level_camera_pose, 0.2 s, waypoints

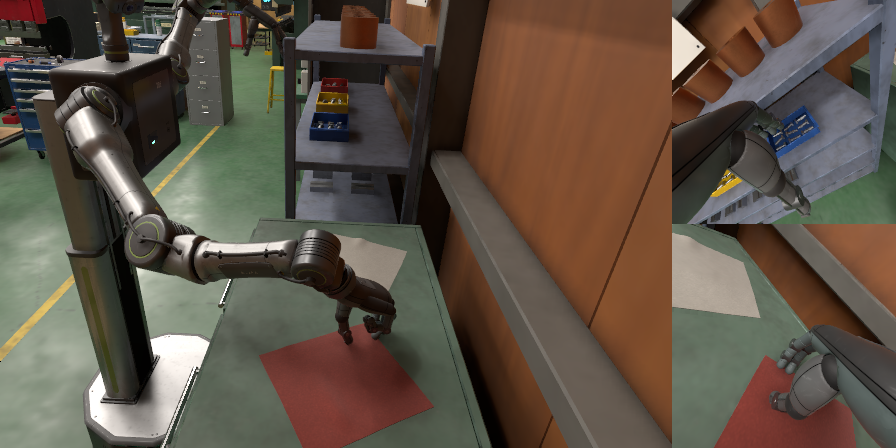R 79 608 680, 0 100 0, 89 0 45, 38, tips 18 27 148, 28 84 149, 7 84 149, -12 48 79, -26 47 71. L -248 210 1698, 0 100 0, -100 0 2, 114, tips 18 13 147, 25 -124 148, 5 -125 149, -15 -125 145, -33 -123 122. Camera 1707, 2 47 88, 100 -5 0
R520652420500600500589500545038t500500500i500500500m500500500r500500500l500500500 L438552675500600500400500502114t500500500i500500500m500500500r500500500l500500500

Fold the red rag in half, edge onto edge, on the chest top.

R520653420500600500590500544039l500500499 L438552674500600500400500502114
